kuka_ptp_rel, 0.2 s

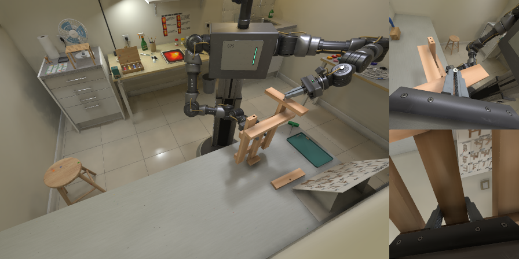R joints 27 8 -89 101 53 -23 13, 481 116 251, 83 56 1, -56 83 0, 48. L joints 107 69 -99 126 -33 33 -100, 422 197 478, 0 -86 -51, -100 0 0, 5. Torso joints 885. Base. Camera 1135 -186 975, -69 -6 -73, -7 100 -2

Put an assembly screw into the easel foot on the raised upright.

R: GRIP(37.8)
L: PTP_REL {A1 -0.73, A2 -0.04, A3 -0.31, A4 -0.01, A5 0.03, A6 -0.50, A7 -0.82}
L: GRIP(0.0)
